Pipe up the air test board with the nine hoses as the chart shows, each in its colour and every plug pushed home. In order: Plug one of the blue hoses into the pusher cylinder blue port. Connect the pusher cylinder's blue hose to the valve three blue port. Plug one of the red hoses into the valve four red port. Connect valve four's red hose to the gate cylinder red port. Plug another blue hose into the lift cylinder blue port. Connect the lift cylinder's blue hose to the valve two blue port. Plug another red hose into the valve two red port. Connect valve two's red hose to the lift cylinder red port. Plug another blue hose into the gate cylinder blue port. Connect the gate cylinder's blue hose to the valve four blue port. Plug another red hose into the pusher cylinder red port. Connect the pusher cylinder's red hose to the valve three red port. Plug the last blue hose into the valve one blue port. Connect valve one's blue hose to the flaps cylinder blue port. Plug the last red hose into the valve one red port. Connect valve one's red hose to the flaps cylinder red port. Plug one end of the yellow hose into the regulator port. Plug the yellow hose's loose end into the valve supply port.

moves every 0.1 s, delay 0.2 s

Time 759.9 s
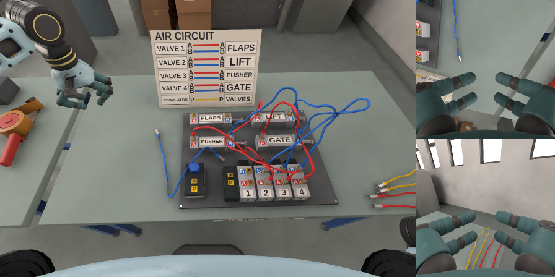C558 R656603287588501547547499412027t518479609i519521609m481521609r481479609e566602194 L421602347500600500406500466026t519521609i519478609m481479609r481521609e382552278 E500557

B511453500
B510459499
B508465499
B506472500
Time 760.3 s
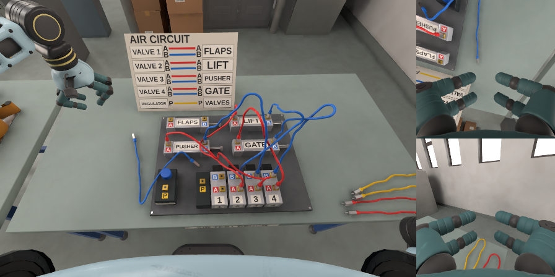C558 R656603287588501547547500412027t518479609i519521609m481521609r481479609e567602194 L421602347500600500406500466026t519521609i519478609m481479609r481521609e383552278 E500557

B505478500
B504485500
B502492500
hold
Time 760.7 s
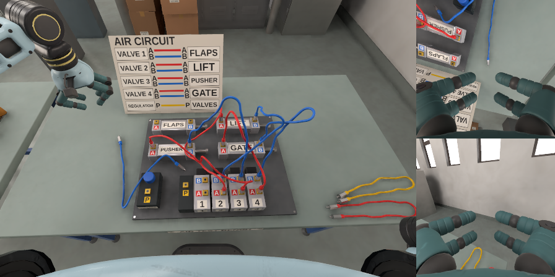C558 R655603287588501547547500412027t518479609i519521609m481521609r481479609e568602194 L421602347500600500406500466026t519521609i519478609m481479609r481521609e384552279 E500557

hold
hold
hold
hold
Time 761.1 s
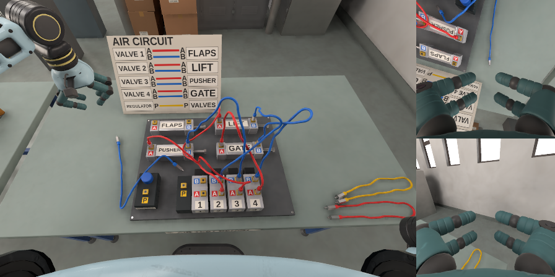C558 R656603287588500547547499412027t518479609i519521609m481521609r481479609e570602194 L421602347500600500406500466026t519521609i519478609m481479609r481521609e386552279 E500557

hold
hold
hold
hold
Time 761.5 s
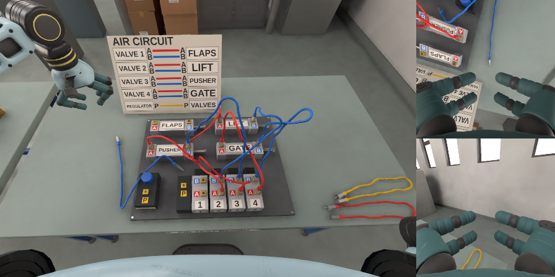C558 R656603287588501547547499412027t518479609i519521609m481521609r481479609e569602194 L421602347500600500406500466026t519521609i519478609m481479609r481521609e385552279 E500557

R500505499e500505500 L500504499e500505500
R500513499e500513500 L500512499e500513500
R500522499e499522501 L500522499e500521500
R500529499e498527501 L500529499e500527500
